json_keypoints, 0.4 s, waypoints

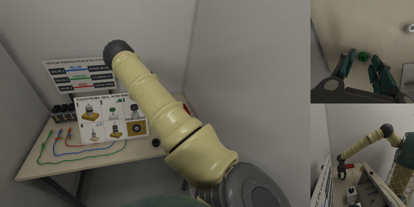R 819 -560 41, 1 1 -100, -60 80 0, 47. Base. Head -40 40. Camera 116 -55 739, 59 -49 -64, -64 -77 0
{"arm": {"points": [817.8, -561.5, 160.7, 838.6, -587.0, 40.6, 798.5, -533.8, 40.8]}, "base": [0.0, 0.0, 0.000], "head": [-0.690, 0.698]}

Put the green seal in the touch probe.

{"arm": {"points": [816.8, -561.3, 142.3, 837.6, -586.8, 22.2, 797.5, -533.6, 22.4]}, "base": [0.1, 0.0, 0.000], "head": [-0.687, 0.697]}
